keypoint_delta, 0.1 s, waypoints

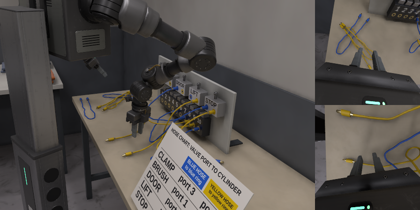R -73 612 1189, -8 99 13, 61 -5 79, 30. L -299 491 1699, 62 77 18, 27 0 -96, 30. Base. Camera 687, 1 37 93, 100 -3 0

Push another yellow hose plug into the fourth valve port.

R509517491479484435424502455 L500500500500500500500500500 B499500500
